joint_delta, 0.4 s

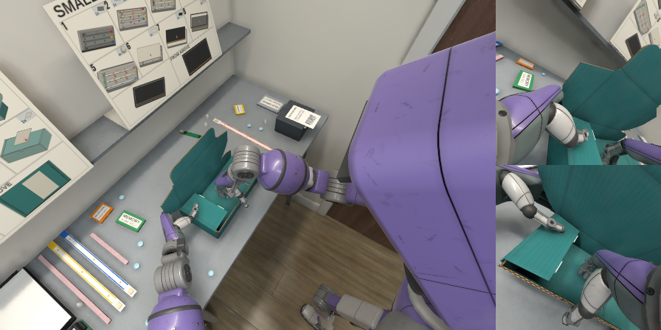R joints 61 13 -34 96 23 -103 33, 510 -69 881, -32 -1 -95, 94 7 -32, 75, tips 15 1 125, 21 92 125, 4 89 125, -12 84 122. L joints 59 39 -53 91 63 -16 69, 588 40 920, 14 -93 -34, -98 -17 8, 29, tips 19 -29 123, 21 -72 125, 4 -74 125, -12 -84 121. Torso joints 448. Base. Camera 253 192 1620, 34 -44 -83, -79 -62 0

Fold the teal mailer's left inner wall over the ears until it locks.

R523522507568534434505498t500500500i500499501m500503500r500505500 L499498501500495497501516t496513501i500495500m500496500r500500500 B500500500
